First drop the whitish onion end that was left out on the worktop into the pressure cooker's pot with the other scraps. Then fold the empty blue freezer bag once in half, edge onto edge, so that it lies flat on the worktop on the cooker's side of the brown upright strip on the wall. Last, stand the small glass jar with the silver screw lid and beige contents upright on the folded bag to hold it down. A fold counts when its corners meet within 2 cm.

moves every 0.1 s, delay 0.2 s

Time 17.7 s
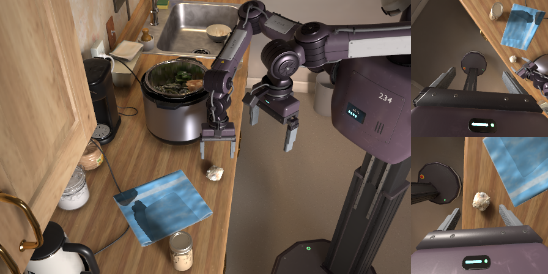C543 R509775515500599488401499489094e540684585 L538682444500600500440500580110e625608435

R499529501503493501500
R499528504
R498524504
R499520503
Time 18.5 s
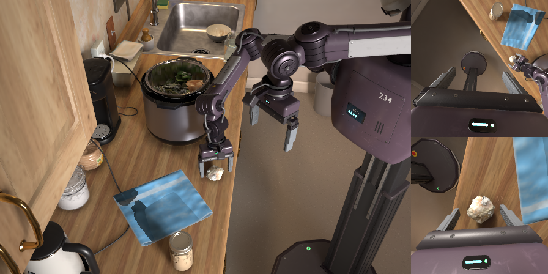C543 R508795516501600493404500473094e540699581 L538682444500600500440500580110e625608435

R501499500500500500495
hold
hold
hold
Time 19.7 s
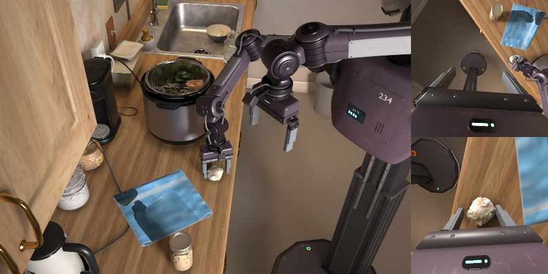C543 R508795516501600493404499473074e540699581 L538682444500600500440500580110e625608435

R501499500500500500495
hold
R502499500500500500495
hold
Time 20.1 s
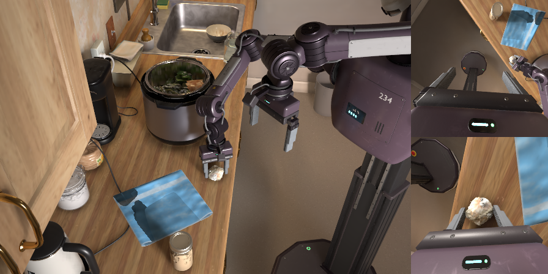C543 R508795516501600493404500473064e540699581 L538682444500600500440500580110e625608435

R501498500500500500495
hold
R501499500
hold
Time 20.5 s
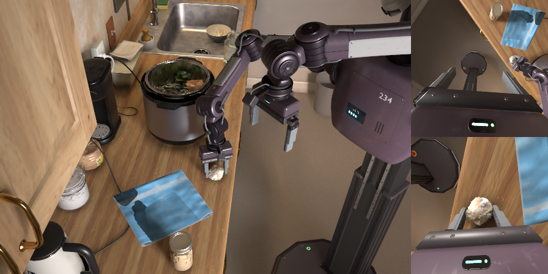C543 R508795516502600493404500473060e540699581 L538682444500600500440500580110e625608435

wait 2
R502490500
R502480500
R502472499498501502500
R501466498497504503500
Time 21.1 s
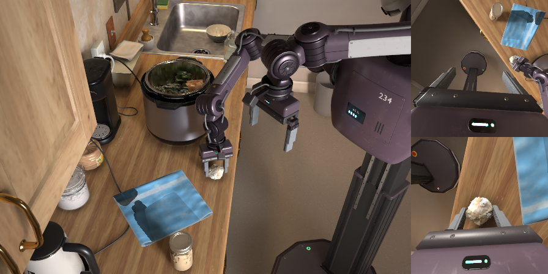C543 R508791516502600493404500473060e539697582 L538682444500600500440500580110e625608435

R501457497496506504500
R501450497494506505500
R500447499494506505500
R498446502494506505500
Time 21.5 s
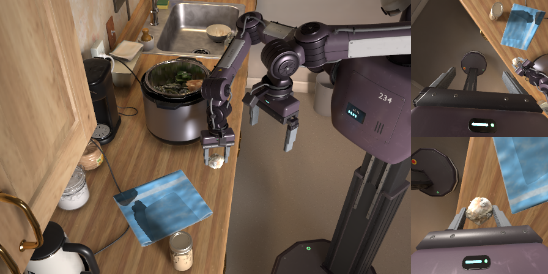C543 R507773515494599487402492481060e540677586 L538682444500600500440500580110e625608435

R494445505494506505500e525438503
R492446508494506504500
R490447511495506504500
R488448513495505504500
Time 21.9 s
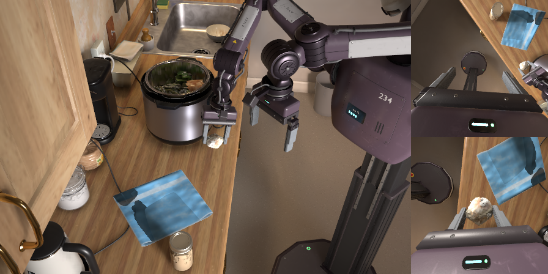C543 R505749517485597480402483492060e551649588 L538682444500600500440500580110e625608435

R486451518495505505500
R484456524495506505500
R481465532494507505500
R478474540495506505500
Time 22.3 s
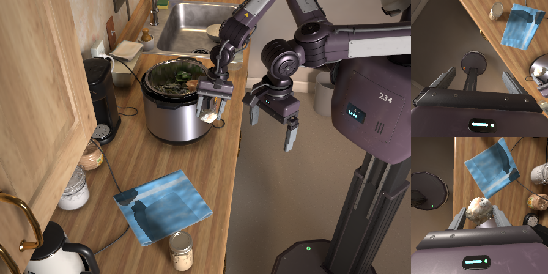C543 R498728525476594474403476502060e569638591 L538682444500600500440500580110e625608435

R477483544495506505500
R477490547495506505500
R477494548496505504500
R478495548496505504500
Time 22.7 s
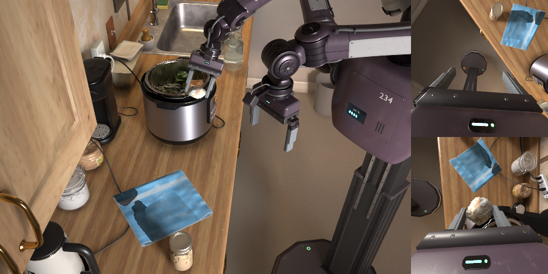C543 R488720544467589469406470513060e580637593 L538682444500600500440500580110e625608435

R478495548496506505500
R478494548496506505500
R478496546495506505500
R480500543496505505500
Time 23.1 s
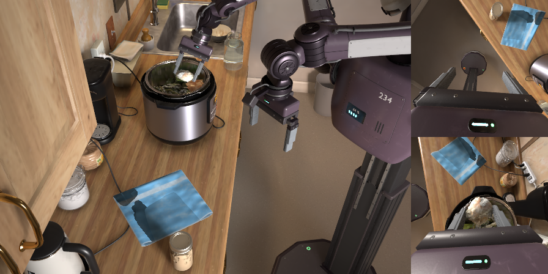C543 R477718566459585466409465523060e582640594 L538682444500600500440500580110e625608435

R485511533497504503500
R491523521498503502500
R496530510
R500532503
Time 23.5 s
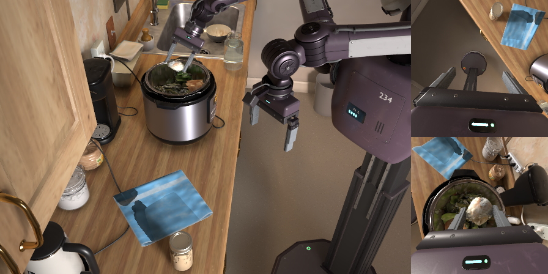C543 R470724581453581464412462530060e578645597 L538682444500600500440500580110e625608435

R502527499
R502519499
R502509500
R502502500
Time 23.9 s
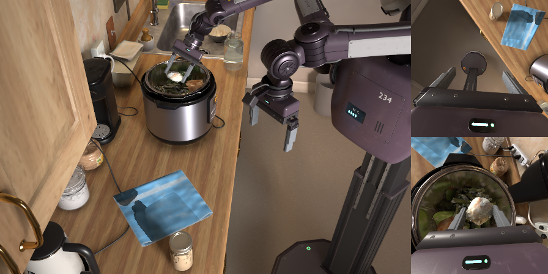C543 R469736582452580465413462530060e575650598 L538682444500600500440500580110e625608435

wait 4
R502498499
hold
hold
hold
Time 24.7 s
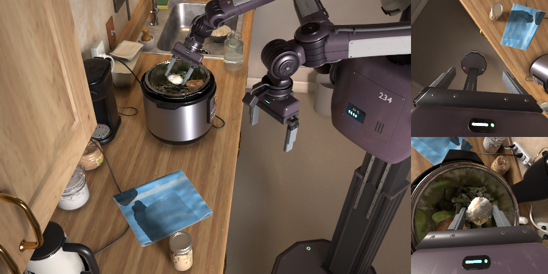C543 R469737581452581465413462530060e575650598 L538682444500600500440500580110e625608435

R501499500500500500535
hold
hold
hold
hold
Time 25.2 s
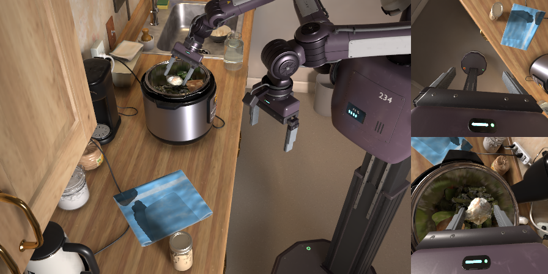C543 R469737582452581465413462530080e575650598 L538682444500600500440500580110e625608435

hold
hold
hold
hold
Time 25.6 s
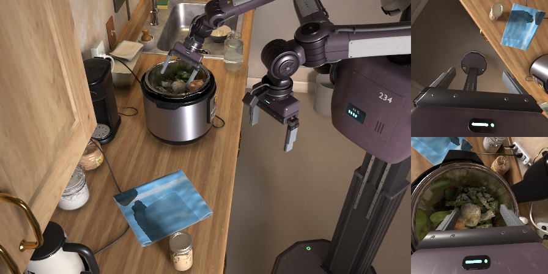C543 R469737582452581465413462530095e575650598 L538682444500600500440500580110e625608435

hold
hold
hold
hold
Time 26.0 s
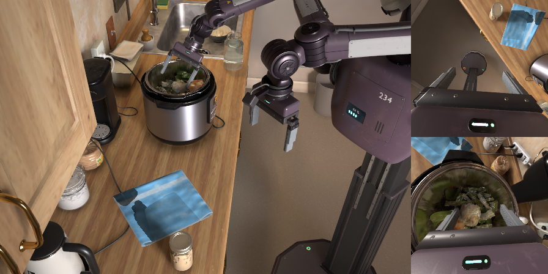C543 R469737582452581465413462530095e575650598 L538682444500600500440500580110e625608435

hold
hold
hold
hold
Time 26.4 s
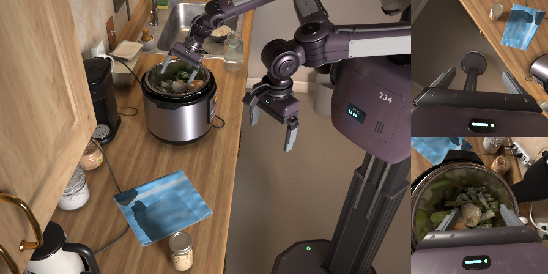C543 R469737582452581465413462530095e575650598 L538682444500600500440500580110e625608435

hold
hold
hold
hold
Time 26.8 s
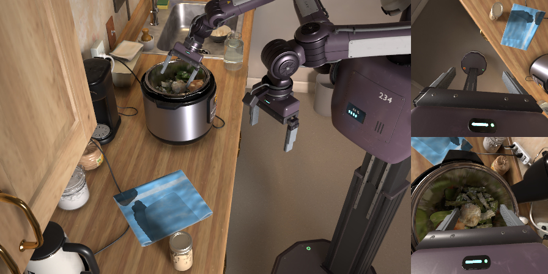C543 R469737582452581465413462530095e575650598 L538682444500600500440500580110e625608435

hold
hold
R502488500
R502476500
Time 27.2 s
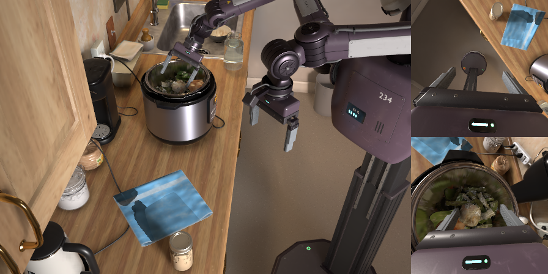C543 R469737582452581465413462530095e575650598 L538682444500600500440500580110e625608435

R503464499
R503457497500500500497
R501459485501498501500e503484493
R498468471502496502500
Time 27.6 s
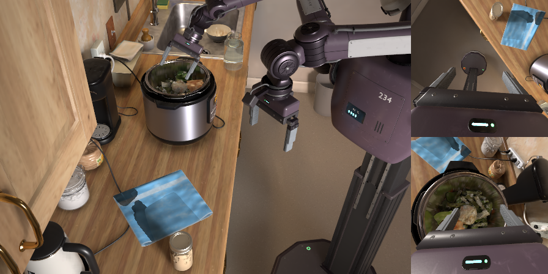C543 R469723581452581465413462530095e579645597 L538682444500600500440500580110e625608435

R497483458503495502500
R495495451504494502495
R495501449504493503500
R496502449503493503495
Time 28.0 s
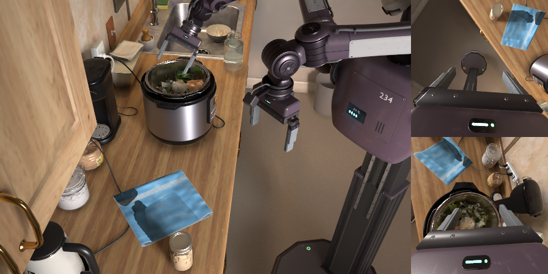C543 R467714564453581465412458522087e577641594 L538682444500600500440500580110e625608435

R497501449503494503500
R497501449504494503495
R497502448504493504500
R496504448503493503495
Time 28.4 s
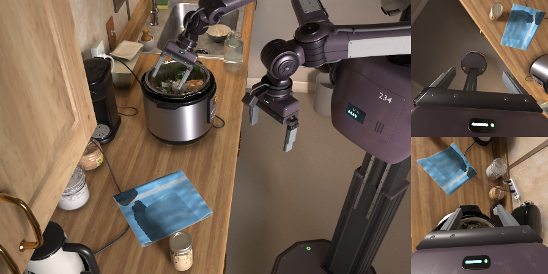C543 R464715542453581465412453511077e568643593 L538682444500600500440500580110e625608435

R496508450503493502500
R496512454504493502500
R498511466504494499500
R501509478503495496500e473525492
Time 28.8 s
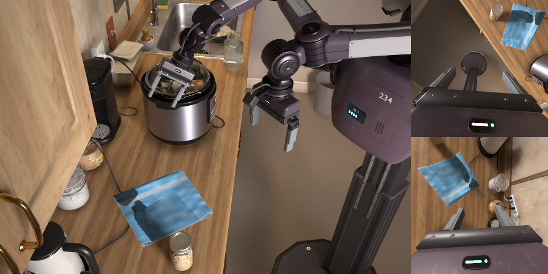C543 R462719520454581465413450498072e553650590 L538682444500600500440500580110e625608435

R503508484502495495500
R503507486502495495497e479511487
R502509485503495494500e481492481
R502513481503494493500e481478474
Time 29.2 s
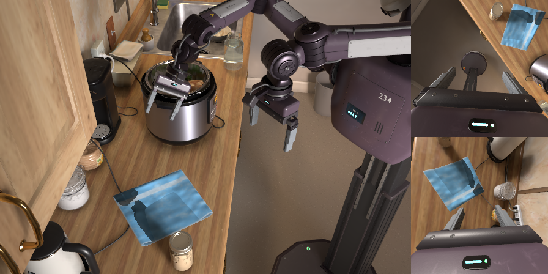C543 R461724511462586465411457490072e543658586 L538682444500600500440500580110e625608435

R502515478503492493500
R502517477504492492500
R503522474505491490500
R503527470505489489500
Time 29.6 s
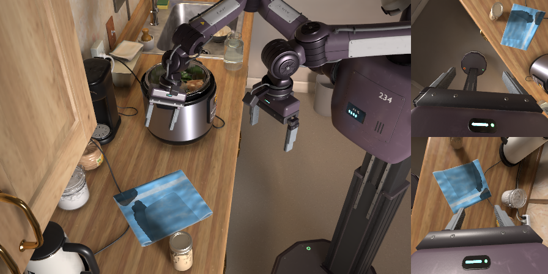C543 R461731502477591467408468478069e534648573 L538682444500600500440500580110e625608435

R502529469505488488500
R502527470505489488500
R503524473505490490500
R503520478504491492500
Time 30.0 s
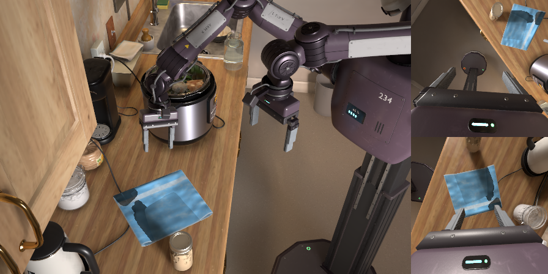C543 R461743489499596472409488460069e523646548 L538682444500600500440500580110e625608435

R503514484502494494500
R503508491501496496500
R502503497
hold
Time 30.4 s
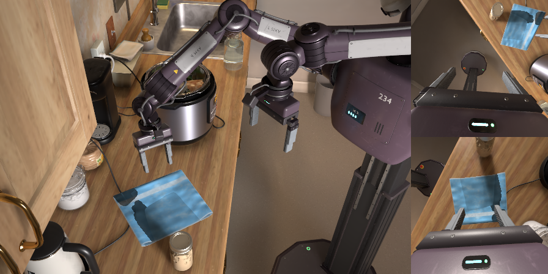C543 R461750481512597477413499451069e518650533 L538682444500600500440500580110e625608435

hold
hold
R502500499 L502501499
R502505499e499509495 L502505499e496508501
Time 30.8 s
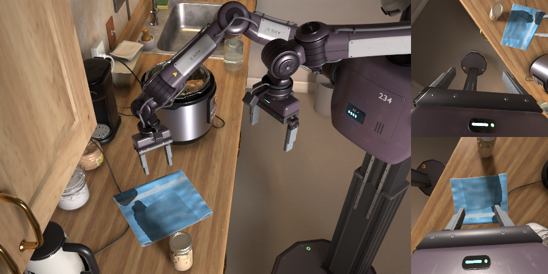C543 R461751481512597477413499450069e518651533 L538682444500600500440500580110e625608435

R502512500e499516495 L502513499e496516501
R502519501e499523496 L502520500e495522500
R501523500e498526496 L502524500e495523499
R501523501e498526496 L502523500e495523500
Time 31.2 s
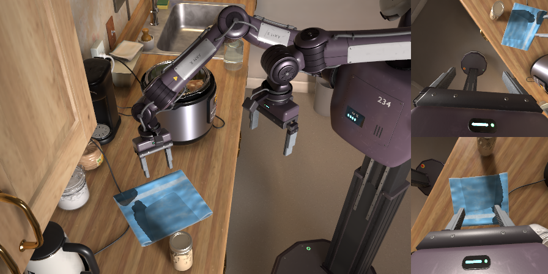C543 R461756481512597477413499450069e518656533 L538688444500600500440500580110e625613435

R502521500e499524496 L502522500e496523500
R503520500e499524496 L502521500e496523500
R503520500e499524496 L503520500e496522500
R502519500e499523496 L503519500e496522501
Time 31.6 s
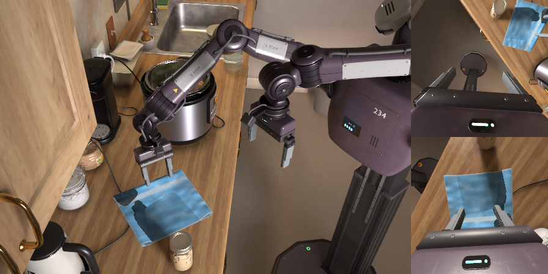C543 R461767481512597477413499450069e518666533 L538699444500600500440500580110e625623435

R502518500e499523496 L502519500e496522501
R501517500e499522496 L502517499e496522501
R501512500e500520497 L502513499e497521502
R502505500 Le497513502
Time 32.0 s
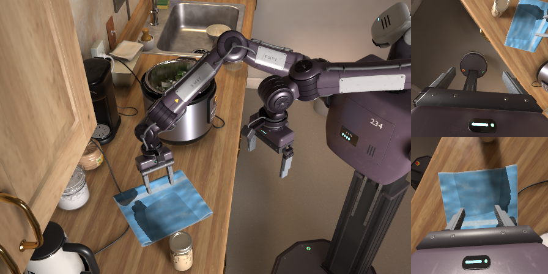C543 R461776481512597477413499450069e518675533 L538707444500600500440500580110e625632435

L502500500
hold
hold
hold
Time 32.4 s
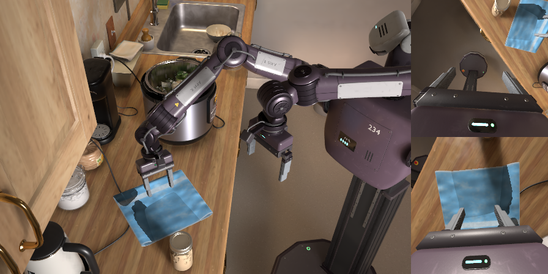C543 R461777481512597477413499450069e518677533 L538709444500600500440500580110e625634435

hold
R502503500e499507495 L502504500e496507501
R502511500e499515496 L502512500e496514501
R502519500e498522496 L502519500e496520500
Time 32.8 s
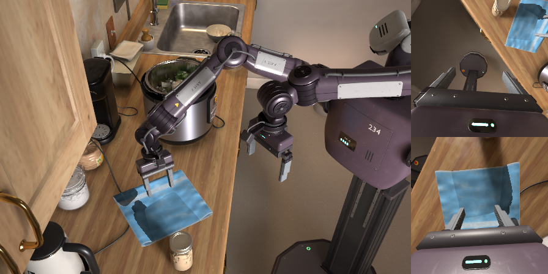C543 R461778481512597477413499450069e518678533 L538710444500600500440500580110e625635435

R501523500e498525496 L502524499e495522499
R501523500e498525496 L502524500e495522499
R502520500e499523496 L502521500e496522500
R502514500e500521497 L502515500e497522502
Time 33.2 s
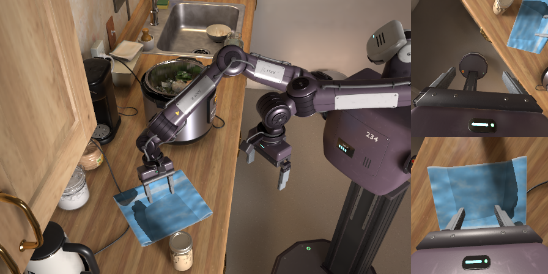C543 R461788481512597477413499450069e518687532 L538720444500600500440500580110e625644435

R502506500e500514497 L502507500e498516502
hold
hold
hold
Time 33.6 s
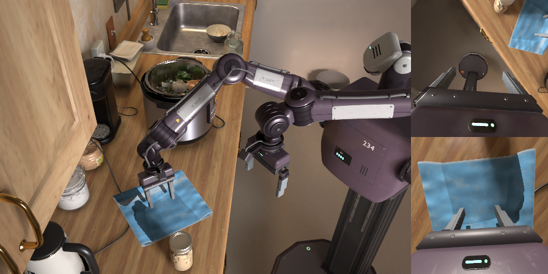C543 R461792481512597477413499450069e518692533 L538724444500600500440500580110e625650435

hold
R501503502501501500500
R501507503
R501509502
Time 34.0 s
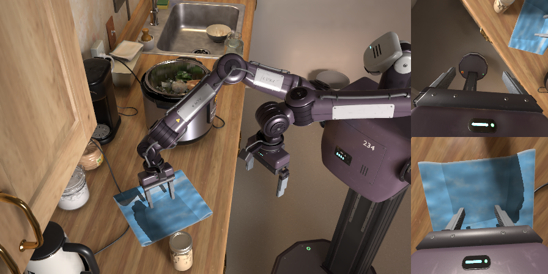C543 R461793481512597478413500451069e518692532 L538724444500600500440500580110e625649435

R501508501
R502504500500500500500
R502501500
hold
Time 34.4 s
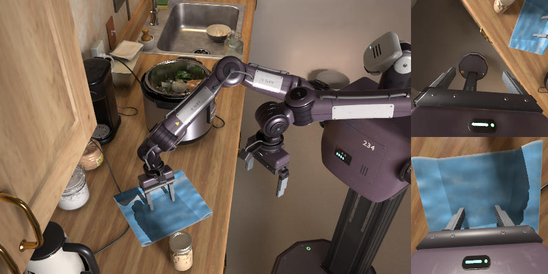C543 R461796482513597478413500451069e518694532 L538724444500600500440500580110e625649435

hold
hold
hold
R501501500
R501503500
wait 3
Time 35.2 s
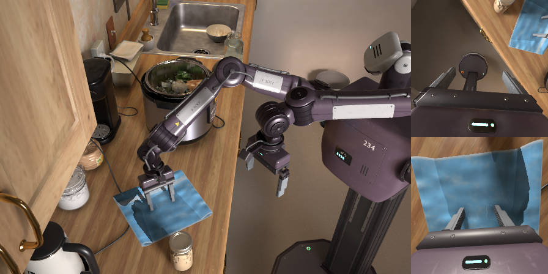C543 R461796482512597478413500451069e517695532 L538724444500600500440500580110e625649435

R505503500500503500500
R509502499500507500500
R514501498500510500500
R517501497500512500500
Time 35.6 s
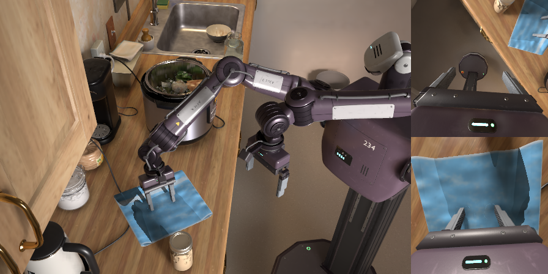C543 R462796481511597477410500456069e518694534 L538724444500600500440500580110e625650435

R519501497500515500500
R520501496500516500500
R520501496500516500500
R519501496500516500500
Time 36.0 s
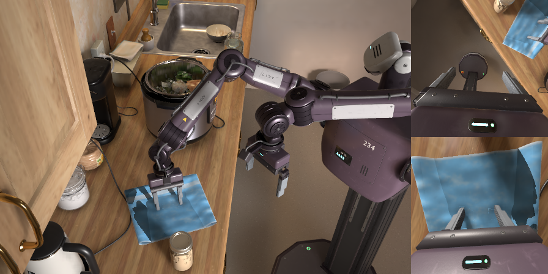C543 R469796480506597475403500475069e519693542 L538724444500600500440500580110e625650435

R519501496500516500500
R519501497500516500500
R518501497500514500500
R515501498500512500500
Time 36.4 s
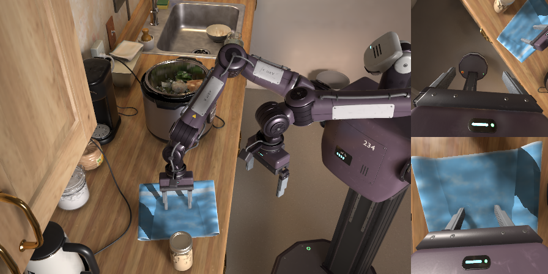C543 R477796478500597474400500499069e520693548 L538724444500600500440500580110e625650435

R512501498500509500500
R508501499500506500500
R505501499500504500500
R503501500
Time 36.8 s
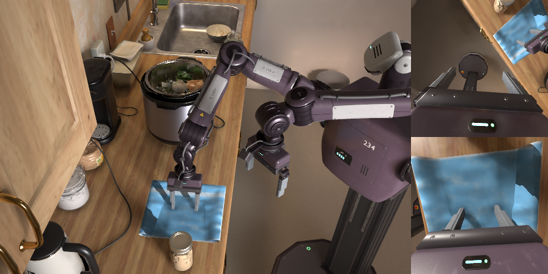C543 R481796477496597475401500513069e521694551 L538724444500600500440500580110e625650435

hold
hold
R502491500
R501479500500500500497
R493468500
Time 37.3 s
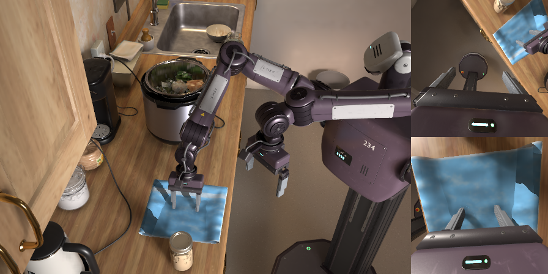C543 R481796477496597475401500515069e521693552 L538724444500600500440500580110e625650435

R483466500500499500495
R468475500500499500495
R456488500500500500495
R454495500501500500495 L501500499
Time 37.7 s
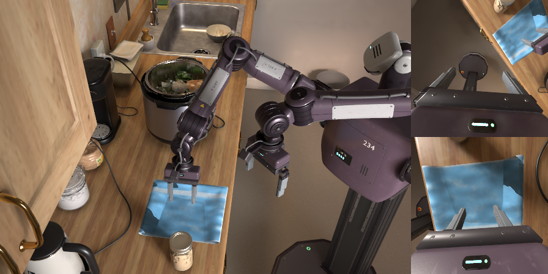C543 R475783477496597474401500514062e523689550 L538724444500600500440500580110e625650435

R460496500501500500495
R471496500500500501495
R482497500499500501495
R492497501499500501495
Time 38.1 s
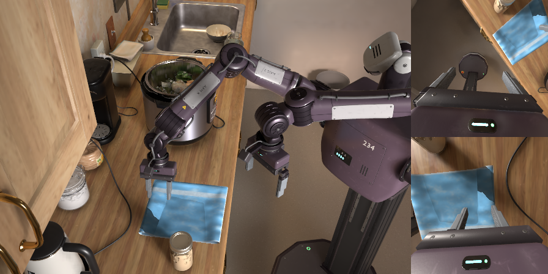C543 R456781478497597475401501514052e519690538 L537724444500600500440500580110e625649435

R499498501500500501495
R501499500500500501495
R502500500500500500496
hold
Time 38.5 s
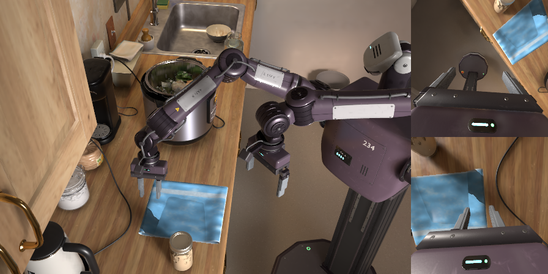C543 R452781478496597474401500514042e519691536 L538724444500600500440500580110e625649435

hold
hold
R502498500
hold
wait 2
